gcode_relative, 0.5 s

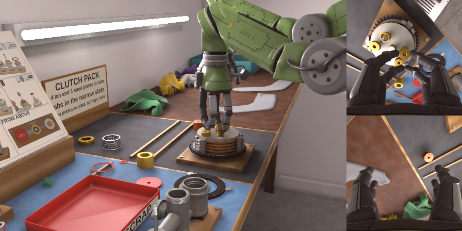R 415 -337 141, 0 0 -100, 63 78 0, 126, tips 18 -74 147, 18 74 146, -18 74 146, -18 -74 147. L 376 -21 102, 0 0 -100, -49 87 0, 21, tips 19 19 147, 18 -18 147, -18 -7 143, -18 8 143. Base. Camera 247 833 391, 25 -92 -29, -96 -26 -1

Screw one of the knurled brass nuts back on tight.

T2 G91 G1 X-15.3 Y7.7 Z-0.6 A-0.2 B0.0 C58.1 S29.2
T2 M100 (thumb) 0.3 3.9 0.2
T2 M100 (index) 0.0 -4.4 -0.7
T2 M100 (middle) 0.0 -12.9 3.2
T2 M100 (ring) 0.0 11.9 3.2
